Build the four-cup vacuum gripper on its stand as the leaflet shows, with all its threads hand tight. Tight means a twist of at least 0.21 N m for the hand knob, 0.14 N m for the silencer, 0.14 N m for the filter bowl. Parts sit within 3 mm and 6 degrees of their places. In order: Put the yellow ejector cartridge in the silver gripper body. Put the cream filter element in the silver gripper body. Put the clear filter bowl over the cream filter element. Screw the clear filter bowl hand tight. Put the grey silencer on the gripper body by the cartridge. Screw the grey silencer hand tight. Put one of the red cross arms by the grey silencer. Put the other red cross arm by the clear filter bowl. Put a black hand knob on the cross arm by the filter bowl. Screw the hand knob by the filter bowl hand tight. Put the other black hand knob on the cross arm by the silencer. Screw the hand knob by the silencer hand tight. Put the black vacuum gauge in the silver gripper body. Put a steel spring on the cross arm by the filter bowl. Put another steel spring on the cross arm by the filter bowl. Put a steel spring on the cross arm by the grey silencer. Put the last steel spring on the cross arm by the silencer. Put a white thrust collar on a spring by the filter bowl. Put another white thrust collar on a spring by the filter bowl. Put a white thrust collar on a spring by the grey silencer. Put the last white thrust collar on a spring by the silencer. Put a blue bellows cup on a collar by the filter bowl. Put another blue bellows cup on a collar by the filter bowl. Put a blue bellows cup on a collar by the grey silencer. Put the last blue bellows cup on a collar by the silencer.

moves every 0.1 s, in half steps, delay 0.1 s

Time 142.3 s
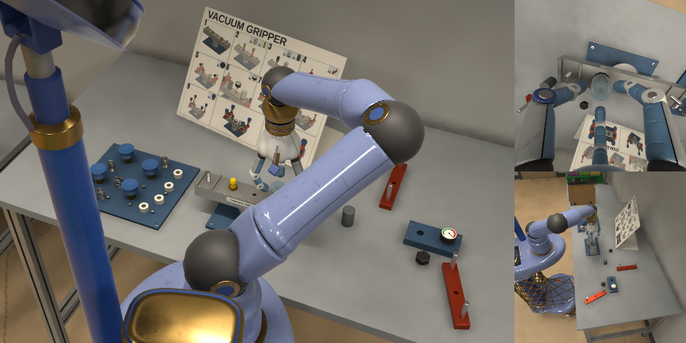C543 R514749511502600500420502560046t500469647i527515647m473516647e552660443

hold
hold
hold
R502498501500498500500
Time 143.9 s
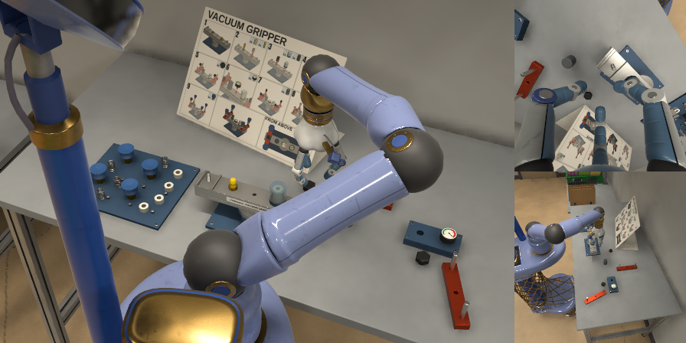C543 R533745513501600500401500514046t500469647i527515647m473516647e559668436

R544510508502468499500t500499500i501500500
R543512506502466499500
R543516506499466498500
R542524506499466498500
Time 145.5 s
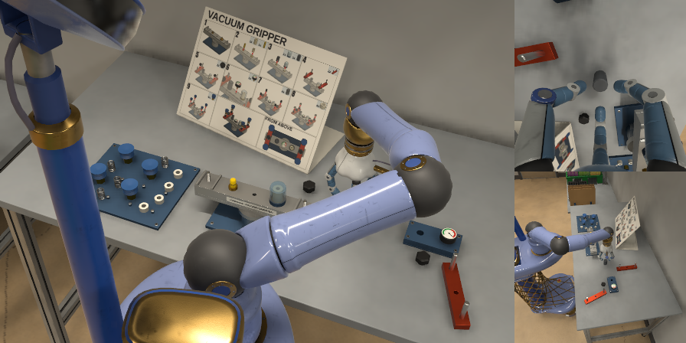C543 R554768515499600500413499451047t500468647i528515647m473516647e565682437

hold
hold
R500504500t500501500
R500510500i499500500m501499500e497492503
R500518500t500505498i494497498m506497498
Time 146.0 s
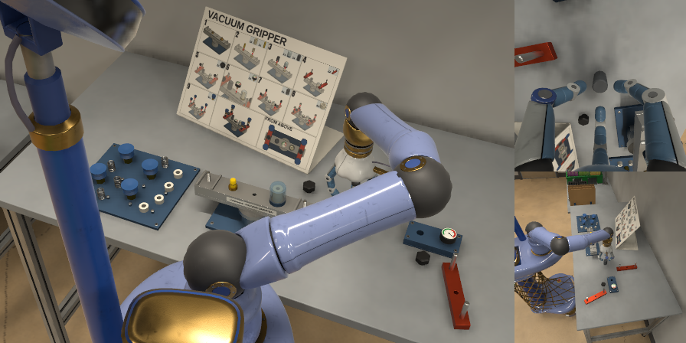C543 R553769515499600500413500451047t500468647i528515647m473516647e565683437

R500526500501500498500t500503500i497499500m503499500
R502530499t500504499i495498499m504497499
R502528499t500508498i490495497m509494497e500502506
R501522498t500500501i501500500m499500500e495492510
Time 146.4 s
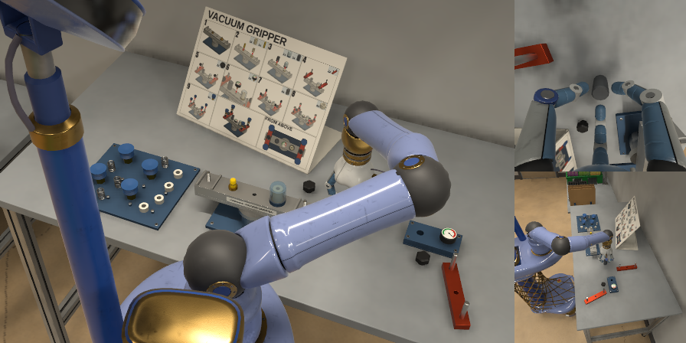C543 R554774515500600501413501451037t500473646i523514646m477513646e565683438

R500514500t500498501i503501501e494488508
R500506500e497492503
hold
hold
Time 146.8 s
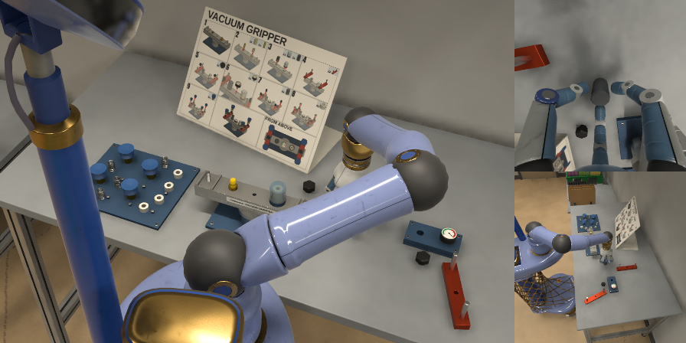C543 R554777515500600501413501451039t500472647i524514646m476514646e564682440

hold
Rt500505500i496498500m504498500
hold
Rt500505500i496498500
Rt500505500i496498500m504498500
Rt500505500i496498500m504498500
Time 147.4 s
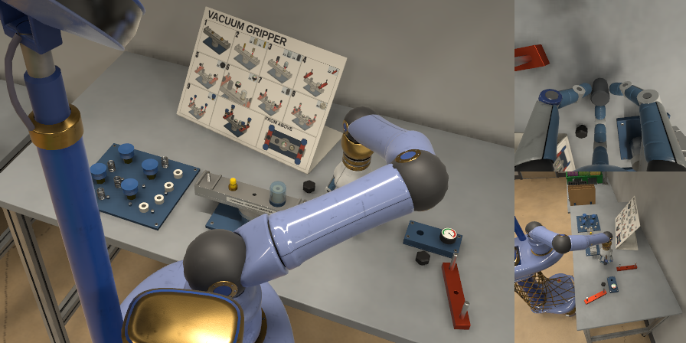C543 R554777515500600501413501451031t500477647i521512647m479512646e564682440

Rt500505500i496498500
Rt500501500i499499500m500500501
Rt500506497i492495496m507496497
Rt500512494i485491492m515491492
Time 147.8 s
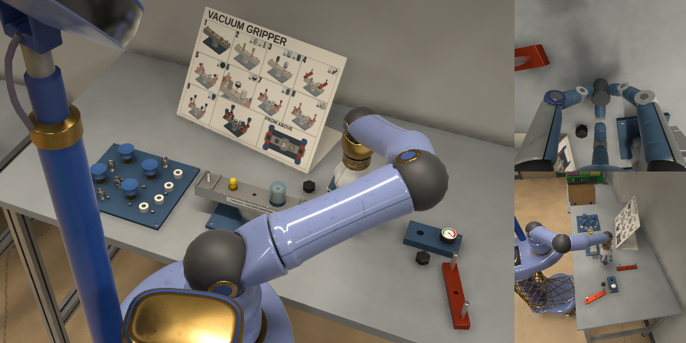C543 R554777515500600501413501451026t500480647i518511647m481511647e564682440

hold
hold
hold
R500496500i485492492
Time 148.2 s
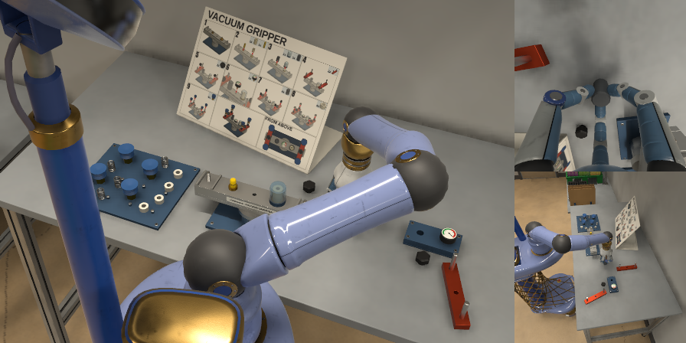C543 R554777515500600501413501451023t500482646i517510646m483510646e564682440

R500488500t500511495
R500478500m515491492
R500468500t500512495i484491492
R500456500t500512494
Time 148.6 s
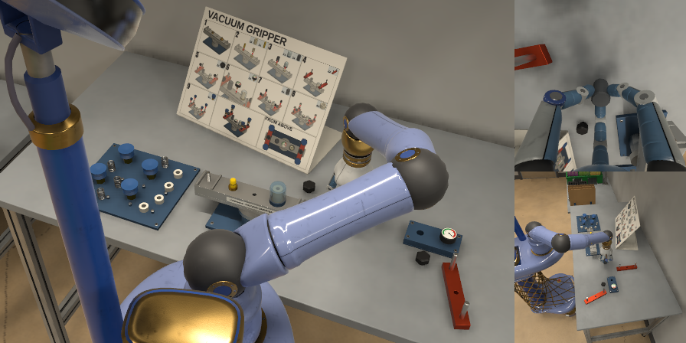C543 R554774515500600501413501451022t500482646i517510646m483510646e564680440

R500444500500498500500i484491491m516491491
R502436499500492500500t500513494i483491491m516490491
R501432502500484500500t500514493i482490490m517489490
R494432502500476500500i481489489m519489489
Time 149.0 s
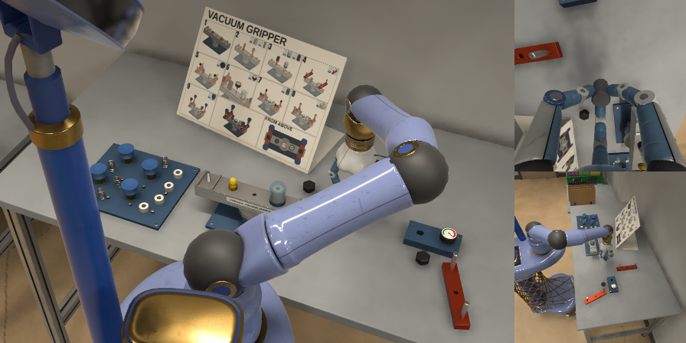C543 R554762515501600501415501448022t500482646i517510646m483510646e562675437

R486432502498470501500
R473440502498468501500
R460448506500468500500
R448458509500468500500
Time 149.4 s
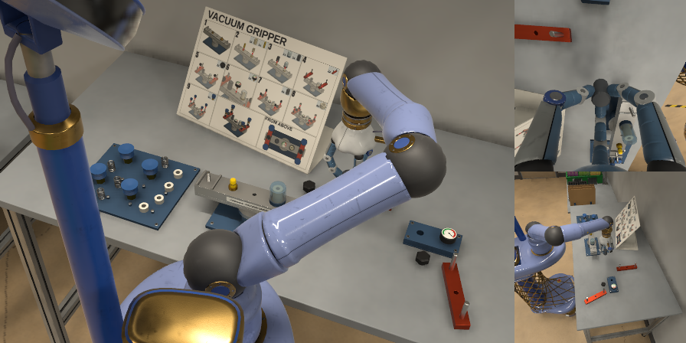C543 R550748515500600501428501431022t500482646i517510646m483510646e560669435

R440466510498466501500
R438474508499466502500
R437476506501468502500
R433480506500468500500
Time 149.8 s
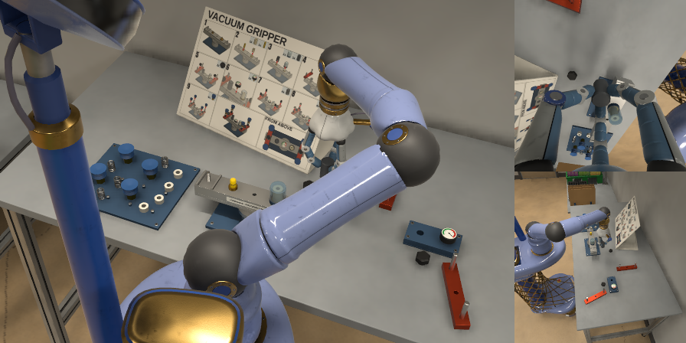C543 R537741517500600501447501415022t500482646i517510646m483510646e558666438

R430486504500466500500
R431492506501466502500
R432494504499468502500
R430496502498468501500
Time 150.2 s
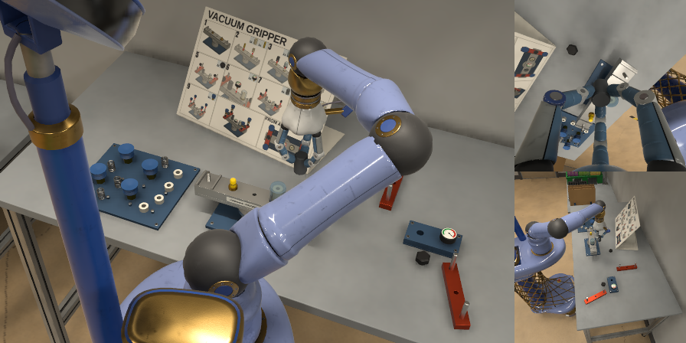C543 R523739517500600501469501405022t500482646i517510646m483510646e555665442

R430500502500468500500
R430502502501468502500
R432504502501468502500
R432508504500466500500
